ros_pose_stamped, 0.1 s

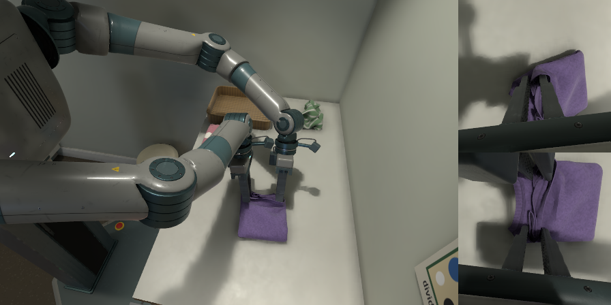R 584 159 35, 18 -23 -96, -3 -97 23, 24. L 690 164 33, 3 -46 -89, -1 -89 46, 18. Base. Camera 624 -322 772, -13 66 -74, 98 19 -1
right_pose: {position: {x: 0.5843, y: 0.1589, z: 0.0345}, orientation: {x: 0.989, y: -0.006, z: 0.092, w: 0.118}}
right_gripper: {position: 0.0238}
left_pose: {position: {x: 0.6896, y: 0.1637, z: 0.0325}, orientation: {x: 0.971, y: -0.001, z: 0.018, w: 0.238}}
left_gripper: {position: 0.0184}
base: {forward: 0.0000, left: 0.0000, turn_left: 0.000}

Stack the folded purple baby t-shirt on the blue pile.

right_pose: {position: {x: 0.5845, y: 0.1638, z: 0.0343}, orientation: {x: 0.989, y: -0.006, z: 0.095, w: 0.113}}
right_gripper: {position: 0.0278}
left_pose: {position: {x: 0.6895, y: 0.1702, z: 0.0344}, orientation: {x: 0.974, y: -0.002, z: 0.020, w: 0.225}}
left_gripper: {position: 0.0151}
base: {forward: 0.0000, left: -0.0002, turn_left: 0.000}
